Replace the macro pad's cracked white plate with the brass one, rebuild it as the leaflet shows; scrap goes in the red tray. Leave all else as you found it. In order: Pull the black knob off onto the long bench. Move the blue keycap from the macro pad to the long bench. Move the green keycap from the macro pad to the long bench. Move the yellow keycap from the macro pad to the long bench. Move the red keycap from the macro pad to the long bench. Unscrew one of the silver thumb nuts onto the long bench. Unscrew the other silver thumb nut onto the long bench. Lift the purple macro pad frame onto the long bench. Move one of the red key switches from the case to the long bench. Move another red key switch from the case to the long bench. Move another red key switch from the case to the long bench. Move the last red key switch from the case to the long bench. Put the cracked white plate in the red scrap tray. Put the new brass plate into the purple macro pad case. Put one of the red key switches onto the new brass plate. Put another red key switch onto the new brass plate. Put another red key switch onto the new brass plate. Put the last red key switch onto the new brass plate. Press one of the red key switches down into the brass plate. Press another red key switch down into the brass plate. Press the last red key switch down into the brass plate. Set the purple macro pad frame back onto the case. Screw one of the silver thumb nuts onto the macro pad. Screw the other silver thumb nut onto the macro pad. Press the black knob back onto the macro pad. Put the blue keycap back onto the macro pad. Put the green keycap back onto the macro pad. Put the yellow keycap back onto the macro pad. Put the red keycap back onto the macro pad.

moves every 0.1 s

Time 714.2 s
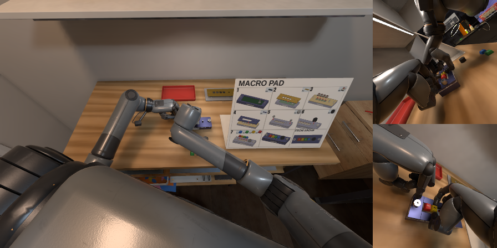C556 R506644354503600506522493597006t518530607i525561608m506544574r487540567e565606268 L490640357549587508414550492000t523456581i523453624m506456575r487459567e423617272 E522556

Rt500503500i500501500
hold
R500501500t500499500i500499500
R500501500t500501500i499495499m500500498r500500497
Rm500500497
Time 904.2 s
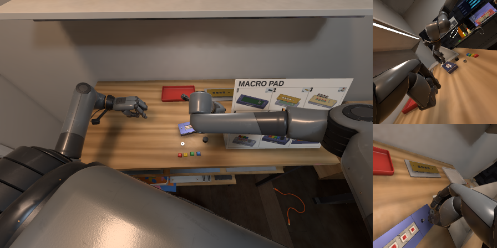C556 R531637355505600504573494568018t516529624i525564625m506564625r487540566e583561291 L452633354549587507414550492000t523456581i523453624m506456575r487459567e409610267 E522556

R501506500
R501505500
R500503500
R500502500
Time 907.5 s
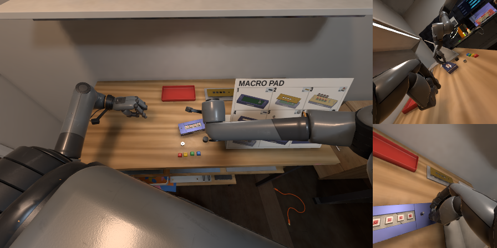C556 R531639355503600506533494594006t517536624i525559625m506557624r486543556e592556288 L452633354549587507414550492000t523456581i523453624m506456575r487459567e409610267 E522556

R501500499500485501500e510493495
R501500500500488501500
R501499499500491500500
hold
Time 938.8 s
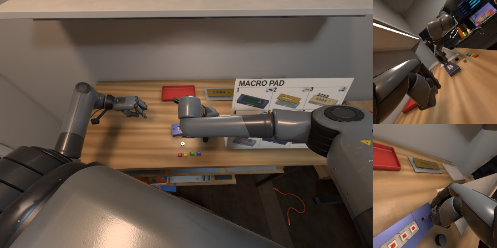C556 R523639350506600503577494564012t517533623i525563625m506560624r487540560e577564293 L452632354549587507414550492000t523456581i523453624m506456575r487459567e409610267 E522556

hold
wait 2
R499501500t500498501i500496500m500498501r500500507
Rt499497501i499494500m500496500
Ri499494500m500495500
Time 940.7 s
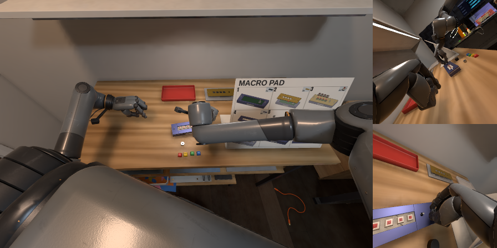C556 R523639351504600506544493590003t518537622i524557624m506554624r487541558e586558291 L452632354549587507414550492000t523456581i523453624m506456575r487459567e409610267 E522556

R501500499499475500500t500506498r500501499
R501500499500476500500e516489492
R501500498500476500500e514488493
R501500499500475500500e515489492
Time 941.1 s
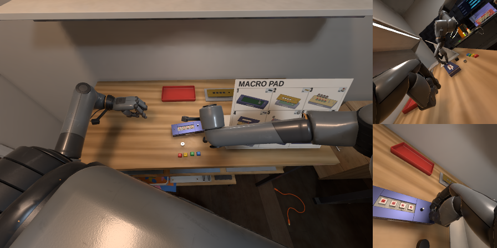C556 R522640351502600506508493599003t518537622i524557625m506554624r487542557e593554288 L452633354549587507414550492000t523456581i523453624m506456575r487459567e409610267 E522556

R501500499500476501500e514491492
R501500499500481501500
R501500500500486500500t499504499i500496499r500501500
R500500500500493500500t500501500i500498500m500499500r500501500
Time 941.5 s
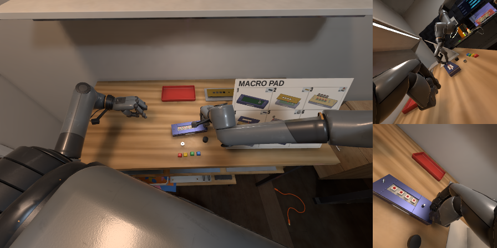C556 R522639351500600507479493598003t518537622i524557625m506554624r487542557e597551285 L452633354549587507414550492000t523456581i523453624m506456575r487459567e409610267 E522556

Rt500499500i500501500m500501500r500499500
Rt500499500i500501500m500502500r500499500
Rt500498500i500502500m500502500
Rt500498500i500503500m500503500
Rt500498500
Rt500499500i500503500m500502500
Rt500501500i500502500
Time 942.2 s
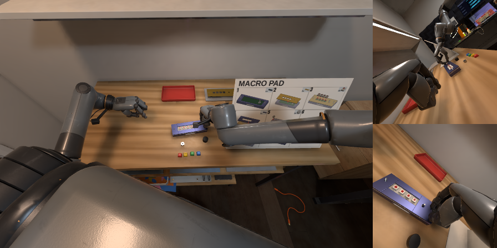C556 R522639351499600507478493597010t518533623i525561625m506558624r487542557e597551285 L452633354549587507414550492000t523456581i523453624m506456575r487459567e409610267 E522556

Ri500502500
hold
R500500500500506500500
R500500500500513500500
R500500500500520500500t500501499
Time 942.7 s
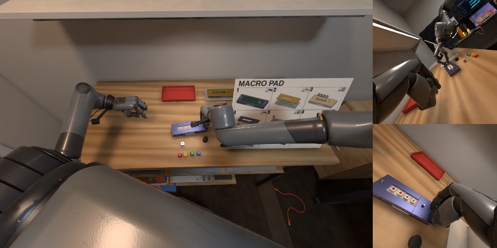C556 R522639351500600507487493599010t518534623i525562625m506559624r487542557e596552286 L452633354549587507414550492000t523456581i523453624m506456575r487459567e409610267 E522556

R499500501500526500500t500502499i500499500e485508509
R499500501500529500500e481509511
R499500501500530500500e480511510
R499500501500530500500e479513509
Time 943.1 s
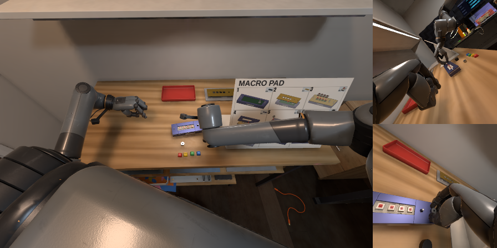C556 R523639351502600506527494596010t517534622i525561625m506559624r487542557e590556289 L452633354549587507414550492000t523456581i523453624m506456575r487459567e409610267 E522556

R499500501500529499500m500499500e478513509
R499500501500529499500t502503500e477513508
R499500501500529499500e477513507
R499500501500524500500t502503499e481511505
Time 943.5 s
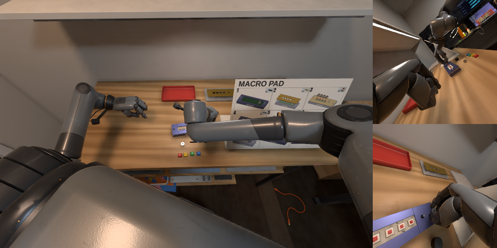C556 R523640351504600505561494579010t517534623i525561625m506559624r487542557e581562292 L452633354549587507414550492000t523456581i523453624m506456575r487459567e409610267 E522556

R500501501500517500500t501504499e486508503
R500500501500509500500m500499499
hold
hold
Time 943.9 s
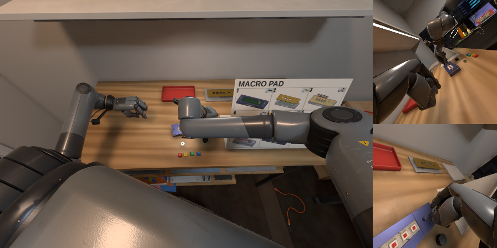C556 R523640350505600504576494564009t518534623i525561625m506559624r487542557e577564293 L452633354549587507414550492000t523456581i523453624m506456575r487459567e409610267 E522556

hold
Rt499498501i500495500m500501501r500498510
Rt499497501
R500500500500497500500i500495500
R500500499500492500500t500502499i500499499m500499499
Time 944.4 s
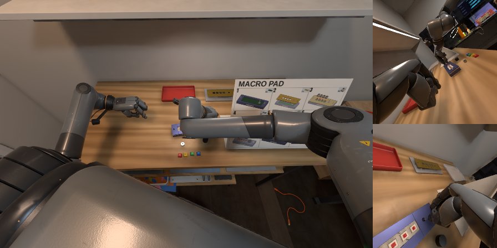C556 R523640351505600504574493567011t517532623i524558625m506560625r487540566e578564293 L452633354549587507414550492000t523456581i523453624m506456575r487459567e410610267 E522556

R500500499500485500500t501506499i500498499m500497499r500501498
R500500499500479500500t500505499r500500497
R501500499500475500500t500504499
R501500499500473500500t500505499i500497499m500498499r500500497e520486495
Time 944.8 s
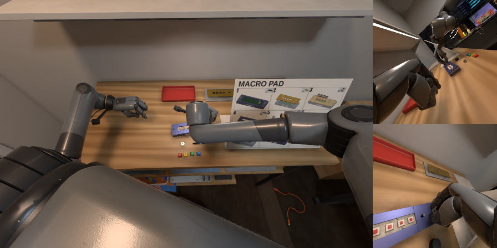C556 R523640351504600505549493587008t517534623i525559625m506558624r487540564e584561291 L452633354549587507414550492000t523456581i523453624m506456575r487459567e410610267 E522556

R501500499500473500500i500496499r500500497e519485494
R501500499499474500500t500507498i500496498m500497498e519488492
R501500499499474500500t500507498i500495498r500500497e518489491
R502500499500473500500t500508498e518489491
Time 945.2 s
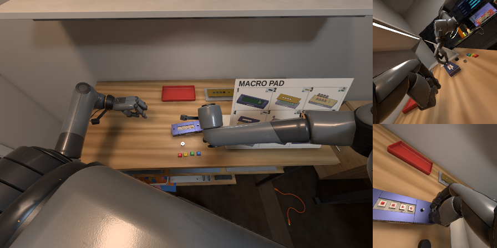C556 R522639351502600506512494599007t517535623i525559624m506558624r487540560e591555288 L452633354549587507414550492000t523456581i523453624m506456575r487459567e409610267 E522556

R502500499500473501500r500501497e517489491
R502500500500474501500e514490492
R502500500500477500500e511490493
R502500500500482500500r500501499e507493495
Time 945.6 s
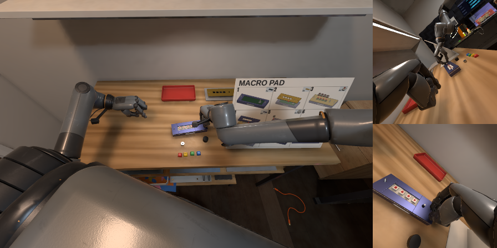C556 R522639351500600507476494597007t517535623i525559624m506558624r487541558e597550285 L452632354549587507414550492000t523456581i523453624m506456575r487459567e409610267 E522556

R502500500500489500500t500503499i500497499m500498499e505495497 Le500499500
R502500500500495501500t500499500i500499500m500499500r500500501
Ri500501500m500501500r500499501
Rt500498500i500501500m500502500
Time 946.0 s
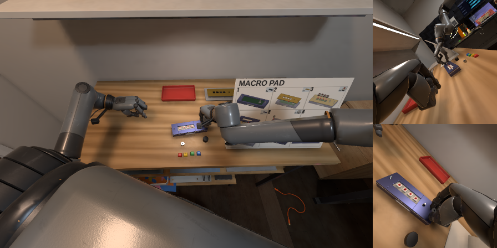C556 R522639351498600506469493595010t517534623i525561625m506559624r487541558e598549284 L452632354549587507414550492000t523456581i523453624m506456575r487459567e409610267 E522556

Rt500498500i500502500m500503500
Rt500497500i500502500m500503500
Rt500498500i500502500
hold
R500500500500504500500
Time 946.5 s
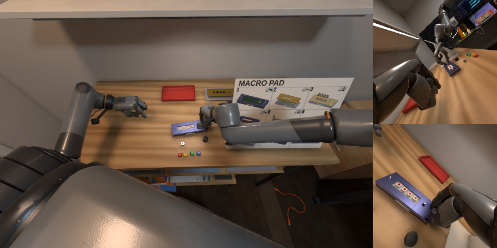C556 R522639351498600506469493595015t517531623i525563625m506562624r487541558e598549284 L452632354549587507414550492000t523456581i523453624m506456575r487459567e409610267 E522556

R499500500500511500500i500501499
R499500500500519500500
R499500500500527499500i500501500r500500502e487510508
R499500501500532499500t500499500e482511511
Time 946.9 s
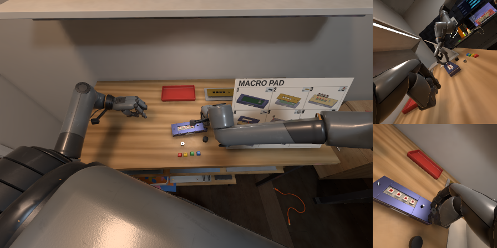C556 R522639351500600506495494600015t517531623i525563624m506562624r487541559e595553286 L452632354549587507414550492000t523456581i523453624m506456575r487459567e409610267 E522556

R498500501500534500500m500501500r500500505e479512511
R498500500500534500500r500500505e477514511
R499500500500534499500t500499500e476514510
R499501500500534499500r500500503e475516509
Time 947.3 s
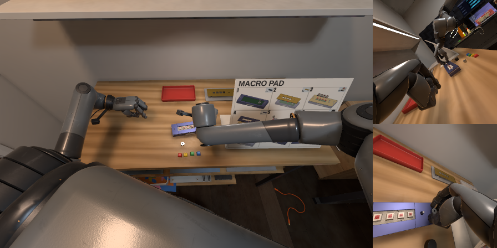C556 R523639351503600505544494590017t517531623i525564624m506563624r487541564e586559290 L452633354549587507414550492000t523456581i523453624m506456575r487459567e409610267 E522556

R499500501500534499500e474514508
R499500500500530499500r500500502e476513507
R500500500500523500500e481510504
R500500500500515500500e488507502
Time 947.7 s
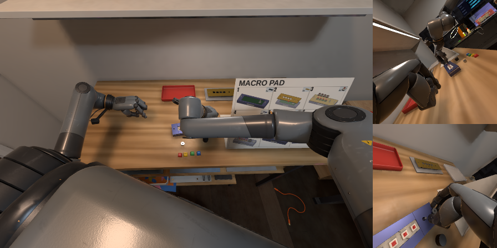C556 R523639350505600504577494563017t517530623i525564625m506563624r487541566e577564293 L452633354549587507414550492000t523456581i523453624m506456575r487459567e409610267 E522556

hold
hold
hold
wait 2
R501499499t500501500i500498500m500499500
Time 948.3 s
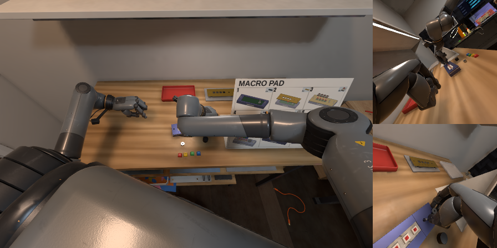C556 R523639350506600503581494559017t517530623i525564625m506563624r487541567e576565293 L452633354549587507414550492000t523456581i523453624m506456575r487459567e409610267 E522556

Rt500504500i500496500m500496500
Ri500495500m500496501
Ri500495500m500496501
Rt500503500i500499500m500496500
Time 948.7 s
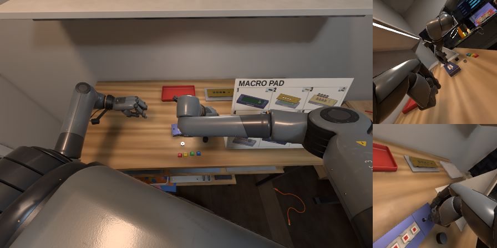C556 R523639350505600503581494559011t517533623i525561625m506560624r487541567e576565293 L452633354549587507414550492000t523456581i523453624m506456575r487459567e409610267 E522556

Rt500498500m500495500
Rt499500500i500498499m500499499
R500500500500495500500t500504499i500495499m500498499r500500499
R500500500500489500500t501508498i500494499m500497498r500500497
R500500499500483500500t501506499i500496499
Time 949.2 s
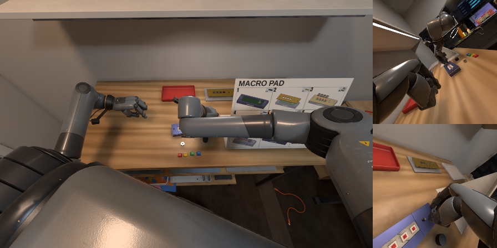C556 R523639350505600504576494565009t517533623i525559625m506558624r487541566e578564293 L452633354549587507414550492000t523456581i523453624m506456575r487459567e409610267 E522556

R500500499500479500500t501506498i500496498r500500497
R500500499500477500500i500495498r500500497e517488496
R501500499500476500500t500506498e518487495
R501500499500476500500r500500497e518488494
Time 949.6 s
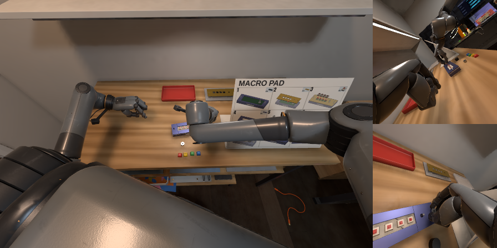C556 R523639350505600505554493584007t518534623i525559624m506557624r487541562e585559291 L452632354549587507414550492000t523456581i523453624m506456575r487459567e409610267 E522556

R501500499500476500500t499507498i500494498r500500497e518489493
R501500499500476501500t499508498m500497499e518490492
R501500499500476501500r500501497e517490492
R501500499500476500500
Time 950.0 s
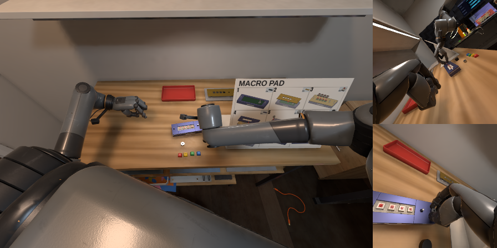C556 R523639351502600506521493597007t518535623i525559624m506557624r487541559e592555288 L452632354549587507414550492000t523456581i523453624m506456575r487459567e409610267 E522556

R501500499500476500500
R501500500499476500500i499493498r500501499
R502500500499477500500
R502500500500481501500e508490495
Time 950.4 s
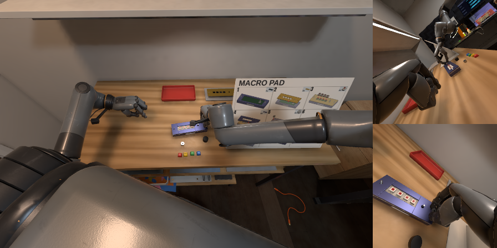C556 R522639351500600506482494598006t517535623i525559625m506557624r486542557e597551285 L452632354549587507414550492000t523456581i523453624m506456575r487459567e409610267 E522556

R502500500500486501500t499505499i500495499m500497499
R502500500500493500500t500502500i500498500m500499500
R502500500500498500500t500499500i500501500m500501500
Rt500498500
